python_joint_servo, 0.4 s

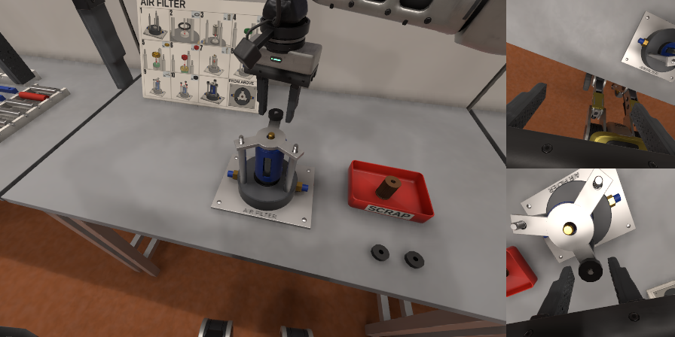R joints 100 12 -90 79 -81 94 88, 470 -8 180, 0 0 -100, 36 93 0, 45. L joints -16 134 43 114 -44 89 -134, 331 229 314, 0 0 -100, 0 -100 0, 110. Torso joints 408. Base. Head 5 50. Camera 117 7 427, 64 6 -77, 9 -100 0
right.servo_j([1.753, 0.210, -1.571, 1.377, -1.406, 1.640, 1.536])
right.gripper.move(0.045)
left.servo_j([-0.273, 2.332, 0.743, 1.994, -0.769, 1.547, -2.334])
left.gripper.move(0.110)
torso.move(0.408)
base.move(0.000, 0.000, 0.000)
head.move(0.086, 0.873)

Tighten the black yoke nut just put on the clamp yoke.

right.servo_j([1.736, 0.208, -1.548, 1.375, -1.425, 1.656, 1.036])
head.move(0.086, 0.871)
